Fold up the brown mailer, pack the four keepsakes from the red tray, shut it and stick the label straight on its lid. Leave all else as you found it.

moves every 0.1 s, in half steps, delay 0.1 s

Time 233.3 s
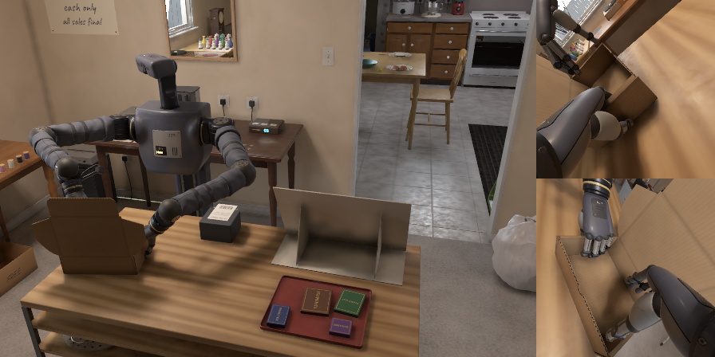C526 R345715596500600500552500415093t515491624i520600626m504598626r488595624l472592608e282662679 L390736589494600498597505478003t517453623i522434624m504436623r488438620l473433609e473684635

Rl500505497
R501504498500498500500t500508501i500496501m500496499r500498499l500496502
R498526484500490500500t500516501i500488501m500489499r500489500l500489505
R496552473500482500500t500515501i500487501m500488500r500489500l500489505 Lm500509496r500503499
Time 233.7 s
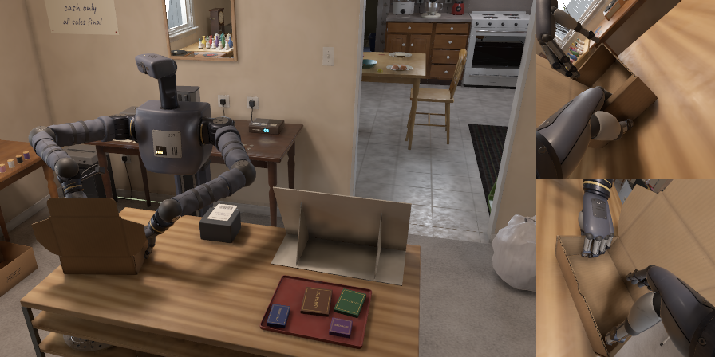C526 R345715596500600500553500415096t515490623i521605625m504604625r488605622l472600605e282662679 L390736589494600498597505478003t517453623i522434624m504436623r489438619l473433609e473684635

R494574477500486500500t500512500i500489500m500487500r500489500l500489502e513538484
R495580489t500513500i500489500m500488500r500489500l500488501
R497566498t500507500i500489500m500488500r500489500l500496500
R499550502t500505500i500489500m500490500r500488500l500497500
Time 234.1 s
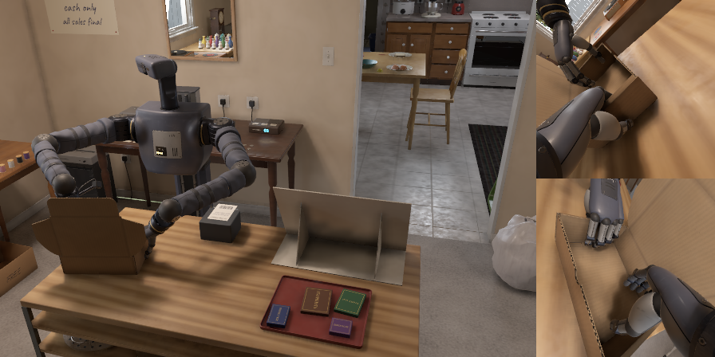C526 R344729592500600500560500420063t515509624i521588626m504587625r488589622l473583609e285670676 L390736589494600498597505478003t517453623i522434624m504436623r488438619l473433609e473684635

R500538500t500503500i500495500m500495500r500495500
R500534500t500503500i500497500m500497500r500496500
R501524506500504500500t500502500i500499500m500499500
R501526513502508501500t500510499i500495499m500497499
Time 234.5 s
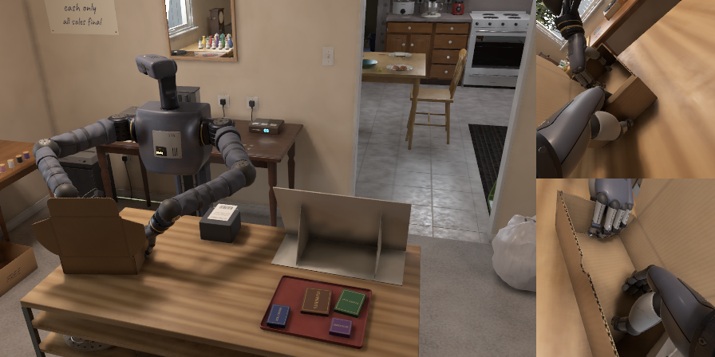C526 R344736592500600499560499420050t515513624i521578625m504578625r488580622l472580609e285674676 L390736589494600498597505478003t517453623i522434624m504436623r488438619l473433609e473684635

R503526521502510501500t502518497i500490498m500495499
R504526529502514501500t503518498
R505526532503516499500t505513499i500493500
R503526528503516499500t504503501i500498501m500501501e489494509 Lt498478488
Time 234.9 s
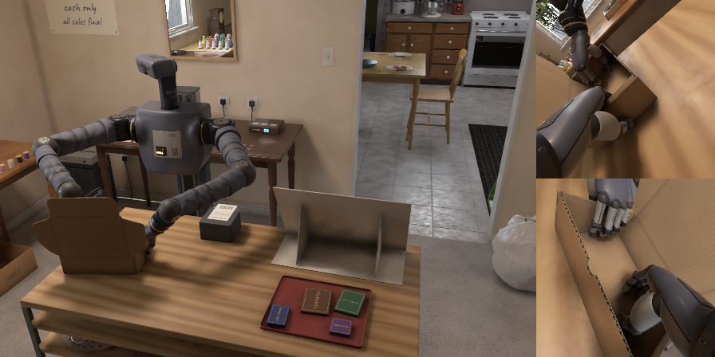C526 R344736595500600499554499416033t512525622i521573624m504574624r488578622l472580609e283672677 L390736589494600498597505478003t516454623i522434624m504436623r488438619l473433609e473684635

R500536522t503495502i500500501e495502504
R500546514t501492502i501500501m500502501e499512497
R501548513t501490502i501500500m500502500e505516496
R501548510508500503500t501489502i501500500
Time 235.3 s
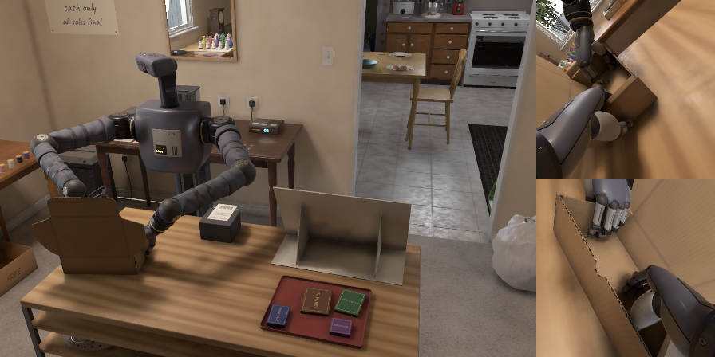C526 R345736598501600497547496412028t514531622i520575625m504574625r488578622l472580609e281671679 L390736589494600497598505478003t516454623i522434624m504436623r488438619l473433609e473684635

Rt501488502i501501500
Rt501488503m500502501
Rt501487503 L499502497497500501500
R499546512 L499502497486498503500
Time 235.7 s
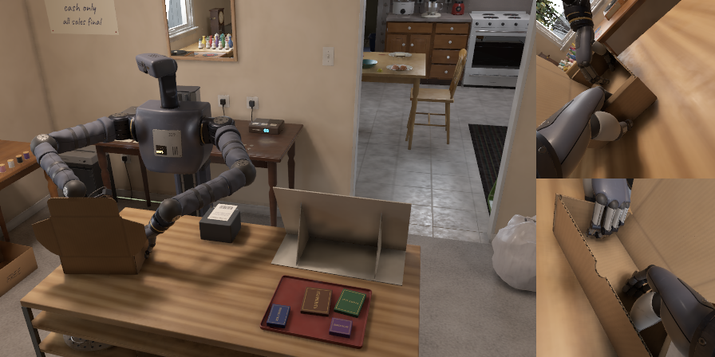C526 R345736597501600497547496412029t514531621i520575624m504574624r488578622l472580609e282671679 L390736589494600497598505478003t516454623i522434624m504436623r488438619l473433609e473684635

L499502497475494505500
L499502497468492508500t499477488i498514496
L498502496466492508500e544492517
Ri502502501 L496502495466492508500
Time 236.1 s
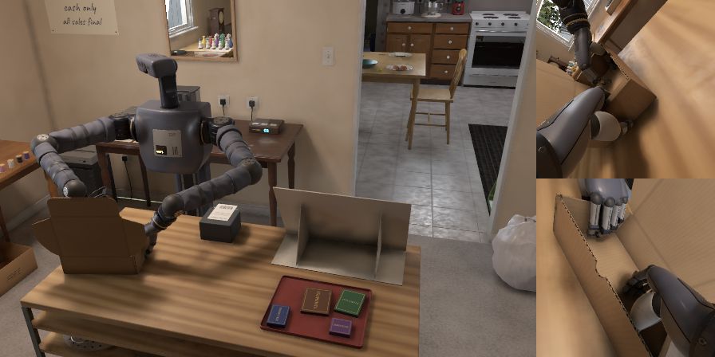C526 R345736597501600496547496412029t514531621i519575624m504575624r488578622l472580609e282671679 L390736590491598482598506481003t516454623i522435624m504437623r488438619l473433609e480684637

L497502493466492508500
L496502492466492508500
L496502492466492508500t499475487i500511497r500504498
L494500491464492507500
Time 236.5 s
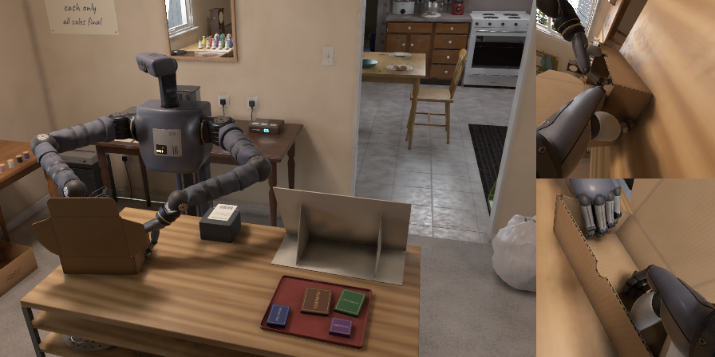C526 R345736598501600496547496412029t513531621i520575624m504575624r488578622l472580609e282671679 L390736590487590459599507485004t516456624i521437624m504437623r488438620l473433609e487683641

L493504493464492507500e521506512
Ri501502501 L493512496471496507500t495473486i499509497
L492520497478500504500
Rt502487503 L492528494481502499500
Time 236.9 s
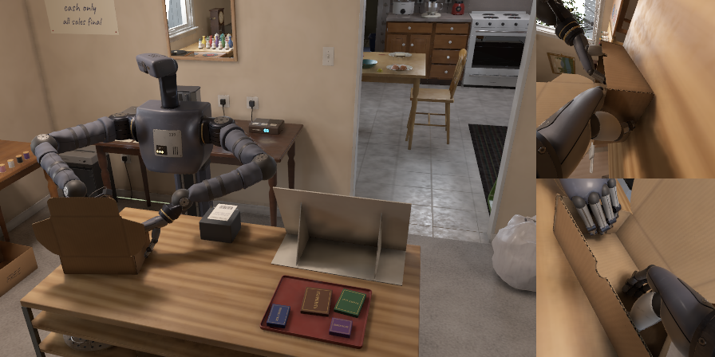C526 R345736598501600496547496412029t513530621i520575624m504574624r488578622l472580609e281671679 L389734589485581443599511489004t519457624i521438624m504437623r488437620l473433609e491682643

Rm500503501 L493536496t501467482i499511496m500504500r500500501
hold
Lm500504499
Lr500502500
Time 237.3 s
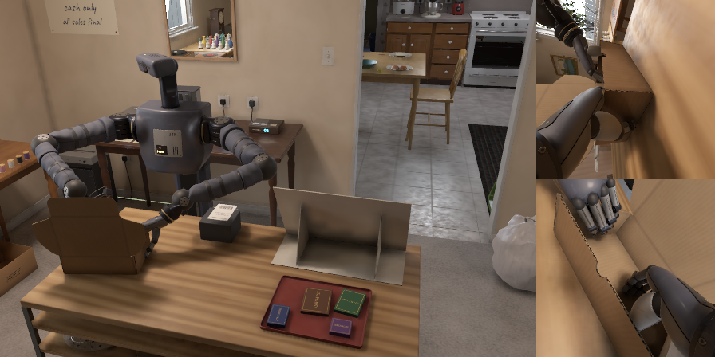C526 R345736598501600496547496412029t513531621i520575625m504575625r488578622l472580609e282671679 L389734589485578440599510489004t521457624i520439624m504438624r488436621l473433609e491683643

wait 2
L492538497t499482492i500506498m500502499r500501500
L492542497t500499500i500500501m500501500r500499500
Lt500501500i500498500m500498500r500498500l500498500
L494546498491502499500t499501499i500497500m500497500r500497500l500497500
